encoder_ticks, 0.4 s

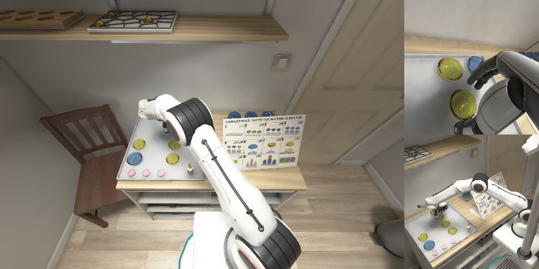R joints -38 54 72 -64 69 91, 697 324 63, 0 -1 -100, 69 -72 1, 87, tips 21 12 177, 34 120 178, 9 120 178, -14 57 94, -30 55 85. Torso joints 586. Base. Head 0 50. Camera 19 158 828, 64 0 -77, 0 -100 0
1621,2661,2867,1322,2831,3078,87,21,12,177,34,120,178,9,120,178,-14,57,94,-30,55,85,586,0,0,2048,2047,2622

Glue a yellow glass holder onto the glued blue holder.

1622,2684,2863,1319,2818,3101,87,21,12,177,34,119,178,9,121,178,-14,57,94,-30,55,85,586,0,0,2048,2047,2622
